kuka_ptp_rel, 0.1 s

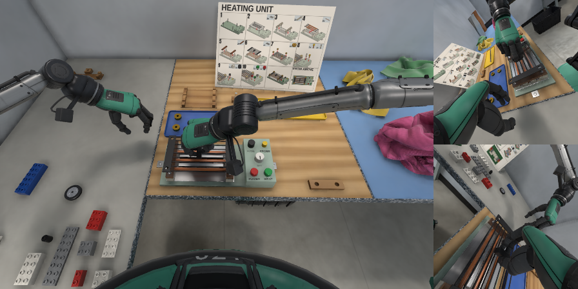R joints 88 31 -112 108 63 -29 -4, 407 51 888, 27 1 -96, 2 100 2, 8, tips 15 34 124, 24 57 125, 7 58 125, -10 43 56, -22 42 51. L joints 52 61 -59 93 102 -62 -58, 470 237 907, 0 0 -100, -24 97 0, 36, tips 15 -21 125, 23 -72 126, 6 -72 125, -10 -40 66, -21 -39 60. Torso joints 318. Base. Head 0 52. Camera 98 0 1363, 57 0 -82, 0 -100 0

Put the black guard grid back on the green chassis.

R: PTP_REL {A1 -0.01, A2 -0.02, A3 -0.02, A4 0.21, A5 -0.55, A6 -0.23, A7 0.17}
R: GRIP(0.0)
L: PTP_REL {A1 -0.01, A2 0.04, A3 0.00, A4 0.07, A5 -0.01, A6 0.02, A7 0.03}
